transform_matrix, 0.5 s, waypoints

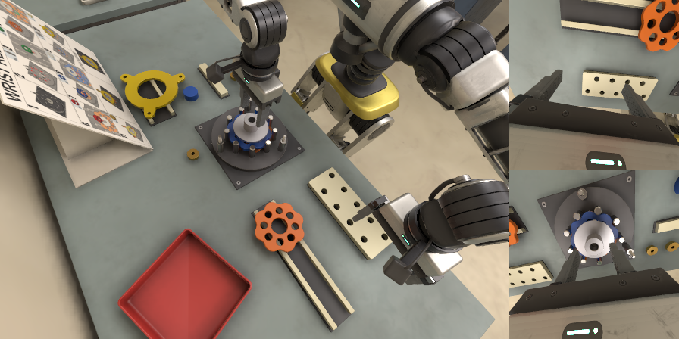R 345 60 115, 0 0 -100, 12 -99 0, 55. L 269 434 115, 0 0 -100, 0 -100 0, 110. Base. Camera 547 384 566, -27 -37 -89, -89 45 8
right matrix: 0.993 0.121 0.001 0.345 0.121 -0.993 -0.001 0.060 0.001 0.002 -1.000 0.115; gripper: 0.055
left matrix: 1.000 0.000 0.000 0.269 0.000 -1.000 0.000 0.434 0.000 0.000 -1.000 0.115; gripper: 0.110
base: 0.000 0.000 0.000

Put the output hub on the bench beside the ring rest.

right matrix: 0.993 0.120 0.001 0.346 0.120 -0.993 -0.001 0.060 0.001 0.001 -1.000 0.074
left matrix: 1.000 0.000 0.000 0.269 0.000 -1.000 0.000 0.435 0.000 0.000 -1.000 0.116
